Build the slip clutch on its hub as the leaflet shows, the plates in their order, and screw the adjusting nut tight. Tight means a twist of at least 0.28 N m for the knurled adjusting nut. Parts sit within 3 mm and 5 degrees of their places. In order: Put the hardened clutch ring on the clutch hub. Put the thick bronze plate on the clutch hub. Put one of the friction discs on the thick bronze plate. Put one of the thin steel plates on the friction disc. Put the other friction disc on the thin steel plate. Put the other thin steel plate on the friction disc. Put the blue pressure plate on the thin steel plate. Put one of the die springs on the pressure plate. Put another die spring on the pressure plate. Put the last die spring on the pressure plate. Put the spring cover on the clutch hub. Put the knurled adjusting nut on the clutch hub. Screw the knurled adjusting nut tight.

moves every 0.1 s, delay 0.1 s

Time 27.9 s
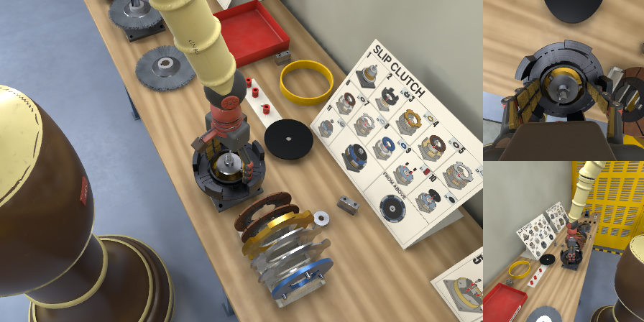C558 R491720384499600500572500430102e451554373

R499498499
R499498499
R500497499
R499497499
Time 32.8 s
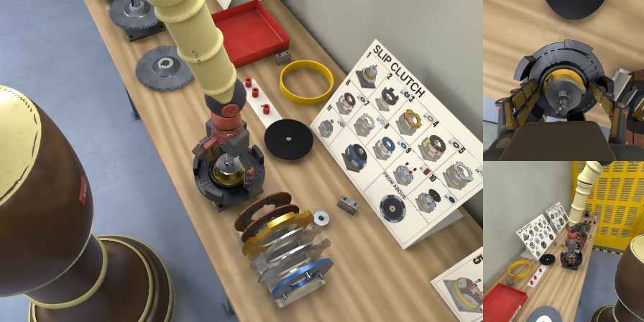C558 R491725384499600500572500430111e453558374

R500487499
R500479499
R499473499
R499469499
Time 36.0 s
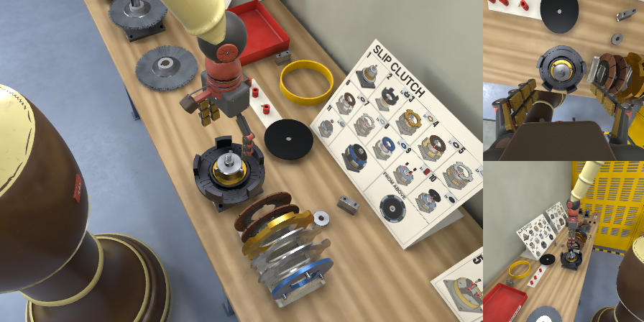C558 R492687382499600499561500421107e432532369

R510499493 B489508500
R512498492 B488508500
R512499492 B487509500
R513499491 B486509500
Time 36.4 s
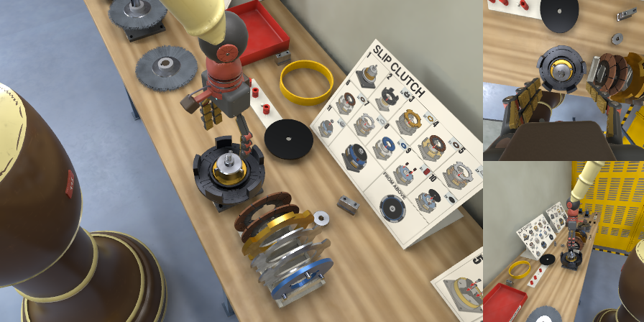C558 R492687382499600499561500421100e430533370

R514498492 B486509500
R513498491 B486509500
R514498491 B487509500
R514498491 B487509500
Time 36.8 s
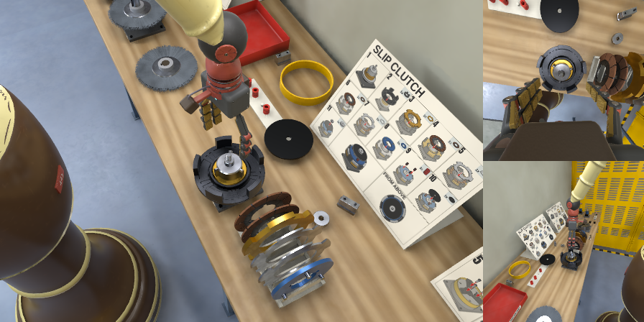C558 R491687382499600499561500421100e427535372

R515500494 B486510500
R513501498 B487509500
R512500500 B488508500
R511500497 B489508500
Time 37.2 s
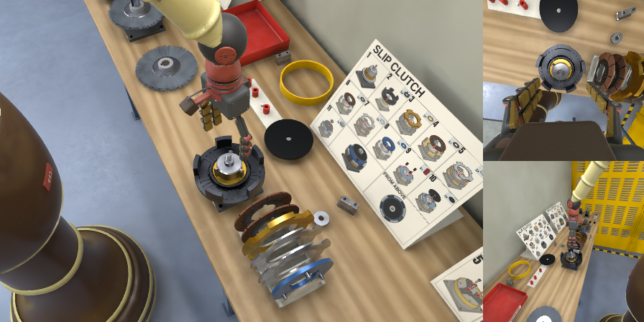C558 R491687381499600500561500421100e425538374

R510499494 B490507500
R508498493 B491505500
R507497493 B493504499
R504497494 B494504499
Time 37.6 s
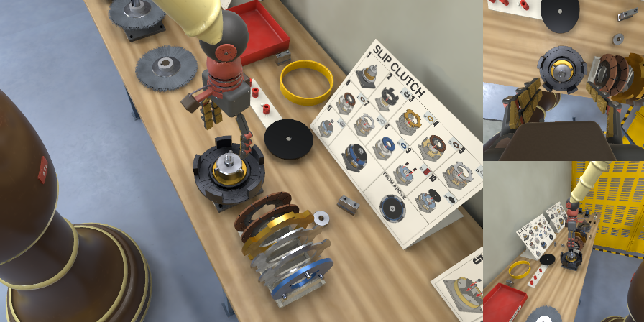C558 R492688382499600499561500421100e422540375

R503497495 B495504500
R501498497 B496503501
R501498498
hold
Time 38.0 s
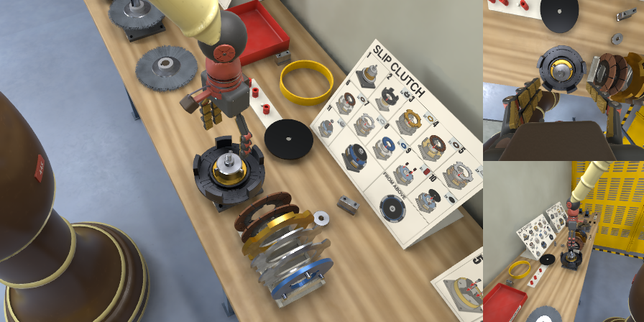C558 R491687382499600499561500421100e421540375

hold
hold
hold
hold
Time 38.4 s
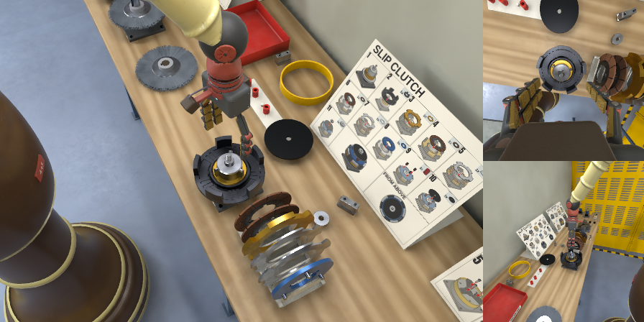C558 R492687382499600499561500421100e421540375

R502496494500501500495
R507495488500502500484
R512493482500503500500
R514492478500504500471
